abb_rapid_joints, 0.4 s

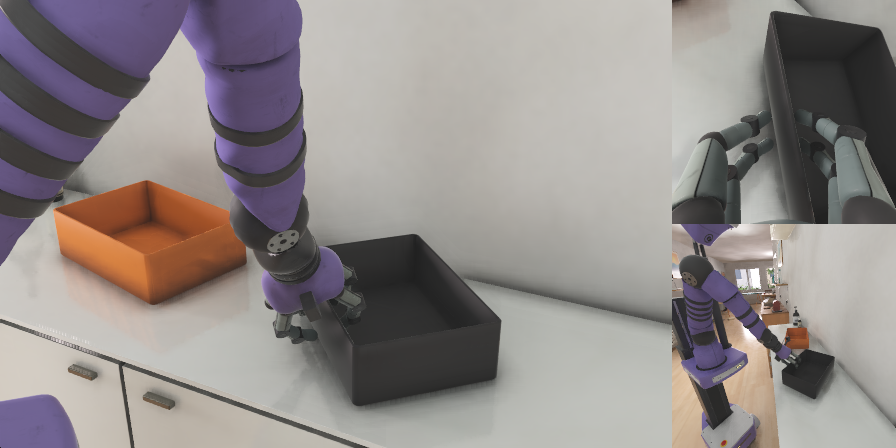R joints 15 36 46 134 12 -12 9, 460 267 886, 33 51 -79, 94 -15 30, 25, tips 18 -21 146, 18 20 146, -18 20 146, -18 -21 146. Torso joints 524. Camera 258 -518 1362, 25 88 -40, 96 -28 -1
MoveAbsJ [15.3,36.4,45.9,133.6,12.0,-11.9,8.9], vmax, fine, tool0;
g_MoveTo 25.1;
Set_thumb [18.3,-21.3,146.0];
Set_index [18.4,19.8,146.3];
Set_middle [-18.4,20.2,146.4];
Set_ring [-18.4,-21.0,146.2];
Set_torso [524.3];

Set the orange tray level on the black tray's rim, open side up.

MoveAbsJ [15.2,35.4,46.3,133.5,12.4,-11.0,9.3], vmax, fine, tool0;
g_MoveTo 39.6;
Set_thumb [18.3,-28.4,146.2];
Set_index [18.4,28.3,146.1];
Set_middle [-18.4,28.4,146.2];
Set_ring [-18.4,-29.0,146.0];
